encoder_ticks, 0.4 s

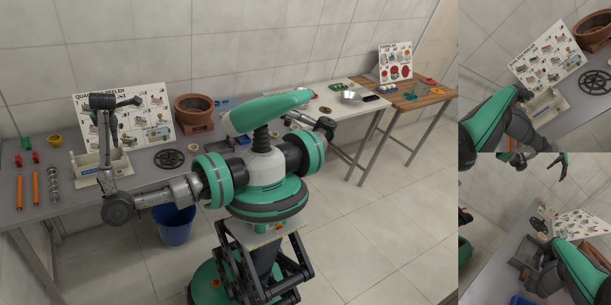R joints 87 65 -65 117 117 -61 -43, 459 -106 59, 1 21 -98, 6 98 21, 27, tips 15 18 124, 15 76 125, 6 44 74, -10 41 66, -21 39 60. L joints 31 80 47 108 89 -115 12, 375 463 285, 0 0 -100, -100 0 0, 96, tips 15 12 123, 21 -106 124, 4 -106 125, -13 -107 122, -28 -104 102. Torso joints 130. Base. Camera -533 532 920, 66 -41 -63, -47 -88 9
3036,2790,1305,3374,3384,1349,1557,27,15,18,124,15,76,125,6,44,74,-10,41,66,-21,39,60,2398,2963,2577,3278,3056,739,2188,96,15,12,123,21,-106,124,4,-106,125,-13,-107,122,-28,-104,102,130,0,0,2048

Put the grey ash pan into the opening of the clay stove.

3005,2783,1286,3371,3358,1376,1534,28,15,18,124,15,76,125,6,44,75,-10,41,67,-21,39,60,2398,2963,2577,3278,3056,739,2188,96,15,12,123,21,-106,124,4,-106,125,-13,-107,122,-28,-104,102,130,0,0,2048
